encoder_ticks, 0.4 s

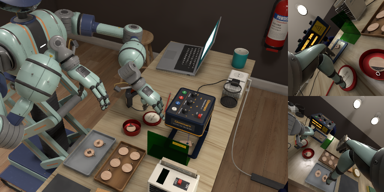R joints 77 37 -44 123 60 -117 63, 490 -160 247, 0 0 -100, 100 0 0, 96, tips 15 -12 123, 21 106 124, 4 106 125, -13 107 122. L joints 81 24 -85 95 38 -77 54, 638 51 63, 17 21 -96, -95 29 -11, 69, tips 15 12 123, 16 -101 125, 7 -44 74, -10 -41 66. Torso joints 253. Camera 980 -737 862, -34 69 -63, 89 45 0
2928,2469,1546,3450,2734,719,2763,96,15,-12,123,21,106,124,4,106,125,-13,107,122,2972,2324,1076,3132,2485,1174,2665,69,15,12,123,16,-101,125,7,-44,74,-10,-41,66,253

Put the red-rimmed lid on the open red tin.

2927,2469,1545,3451,2734,719,2763,96,15,-12,123,21,106,124,4,106,125,-13,107,122,2940,2352,1140,3141,2542,1126,2782,69,15,13,123,15,-105,124,7,-43,74,-10,-41,65,253
